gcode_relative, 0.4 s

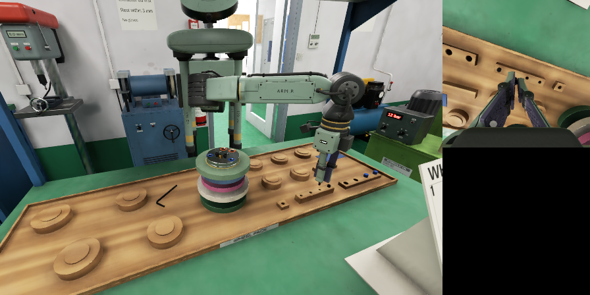R 719 293 80, 0 0 -100, 59 -81 0, 4. Base. Camera 1175 -23 418, -89 6 -45, 7 100 -1

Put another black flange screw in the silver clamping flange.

G91 G1 X-7.3 Y-75.4 Z50.0 A0.0 B0.5 C-5.3 S1.4
